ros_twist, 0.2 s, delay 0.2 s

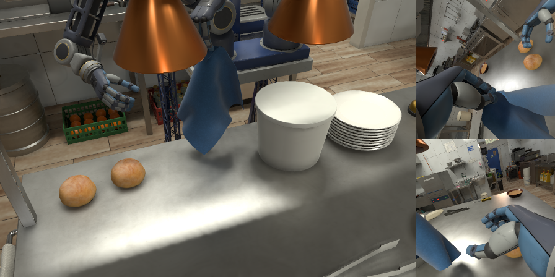R 524 -475 195, 34 85 -41, 93 -36 2, 49, tips 13 8 105, 18 70 105, 3 70 105, -10 71 102. L 578 -296 319, 19 -2 -98, -59 80 -13, 0, tips 13 -32 105, 18 -44 106, 4 -42 105, -11 -39 102. Camera 1358 -541 677, -75 24 -61, 33 95 -3

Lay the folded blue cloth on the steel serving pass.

right_twist: {linear: {x: 0.001, y: 0.003, z: -0.008}, angular: {x: 0.08, y: -0.05, z: -0.27}}
right_gripper: {position: 0.050}
right_thumb: {thumb_x: 0.000, thumb_y: 0.000, thumb_z: 0.000}
right_index: {index_x: 0.000, index_y: 0.000, index_z: 0.000}
right_middle: {middle_x: 0.000, middle_y: 0.000, middle_z: 0.000}
right_ring: {ring_x: 0.000, ring_y: 0.000, ring_z: 0.000}
left_twist: {linear: {x: 0.009, y: -0.004, z: 0.000}, angular: {x: 0.00, y: 0.01, z: 0.66}}
left_gripper: {position: 0.000}
left_thumb: {thumb_x: 0.000, thumb_y: 0.000, thumb_z: 0.000}
left_index: {index_x: 0.000, index_y: 0.000, index_z: 0.000}
left_middle: {middle_x: 0.000, middle_y: 0.000, middle_z: 0.000}
left_ring: {ring_x: 0.000, ring_y: 0.000, ring_z: 0.000}
